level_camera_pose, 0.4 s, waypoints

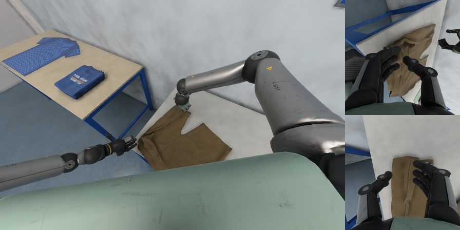R 66 670 506, 6 87 48, 78 26 -57, 46, tips 0 -33 145, 23 31 147, 0 31 147, -23 32 147. L -238 689 241, 54 66 52, 56 -74 37, 10, tips 0 10 143, 23 -12 146, 0 -17 148, -23 -12 146. Base. Head -8 58. Camera 1570, 0 85 53, 100 0 0
R517667377506587548578526443046t500500500i500500500m500500500r500500500 L440672310554566552556426537010t500500500i500500500m500500500r500500500 B500500500 E500500

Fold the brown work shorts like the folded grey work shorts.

R516668377506589544577524441047t500499500 L441670311548572550550431552059t500529502i500475501m500480499r500475500
